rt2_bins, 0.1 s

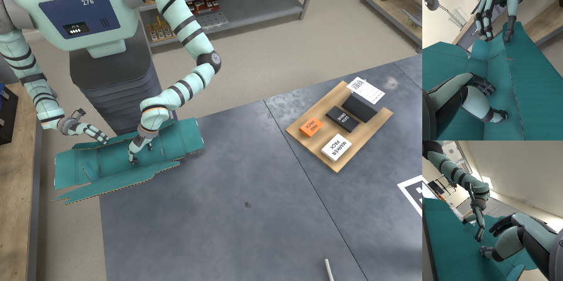R 411 -73 828, 55 57 -62, 43 44 79, 35, tips 15 20 103, 18 67 105, 3 68 105. L 474 36 775, 0 0 -100, -44 90 0, 47, tips 13 -11 105, 18 -69 105, 3 -71 106. Base. Camera 867 177 1483, -46 14 -88, 31 95 -2

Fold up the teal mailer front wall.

0 128 128 128 128 128 128 119 127 126 128 128 128 128 128 128 128 128 128 128 128 128 128 93 128 128 128 128 128 128 128 128 128 128 128 128
